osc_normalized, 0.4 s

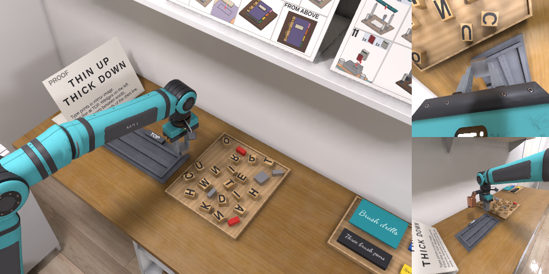R 747 -179 76, 0 0 -100, -95 32 0, 33. Base. Camera 13 -717 1137, 57 34 -75, 52 -85 1

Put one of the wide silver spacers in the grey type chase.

[-0.124, 0.196, -0.111, -0.007, -0.004, 0.311, 0.47, 0.000, 0.000, 0.000]
